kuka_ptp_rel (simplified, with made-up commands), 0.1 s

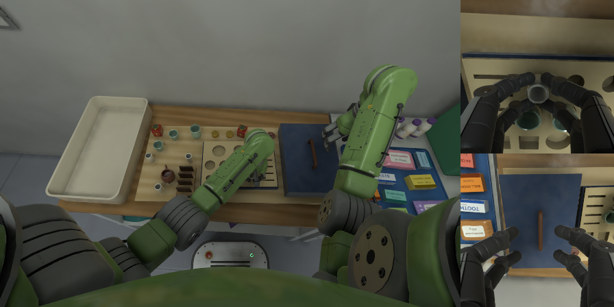R joints 23 -22 87 50 114 155 1, 447 -351 279, 0 0 -100, 0 100 0, 43, tips 18 -30 147, 18 30 147, -18 30 147, -18 -30 147. L joints -40 -4 49 44 35 -109 -15, 415 -87 75, 0 0 -100, 0 100 0, 6, tips 19 11 146, 18 -11 146, -18 -10 146, -18 11 146. Torso joints 801. Base. Head 0 62. Camera 97 -2 869, 47 0 -88, 0 -100 0

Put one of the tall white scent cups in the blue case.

R: GRIP(43.9)
L: PTP_REL {A1 0.12, A2 -1.19, A3 2.24, A4 0.62, A5 1.19, A6 -2.36, A7 1.08}
L: GRIP(20.9)
L: SET_thumb({thumb_x 0.0, thumb_y 4.1, thumb_z 0.1})
L: SET_index({index_x 0.0, index_y -3.8, index_z 0.0})
L: SET_middle({middle_x 0.0, middle_y -3.9, middle_z 0.1})
L: SET_ring({ring_x 0.0, ring_y 3.0, ring_z 0.1})
